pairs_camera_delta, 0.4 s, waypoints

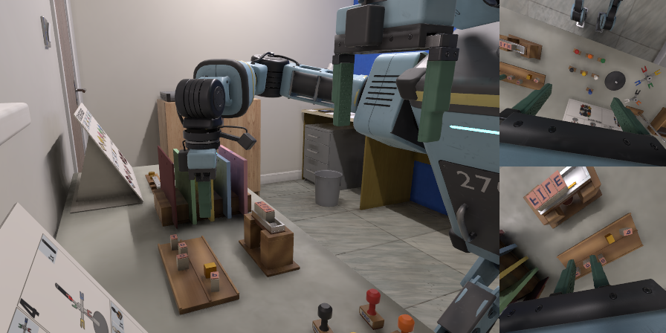R -85 79 675, 1 97 26, 7 26 -96, 27. L 143 -49 381, 1 97 26, 46 23 -86, 110. Base. Camera 365, -1 -97 -26

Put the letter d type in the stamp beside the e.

R: position x=-41 y=+39 z=+7 rotation rx=-0.1 ry=-21.1 rz=-5.5 | base forward=+0 left=+0 turn_left=+0.0
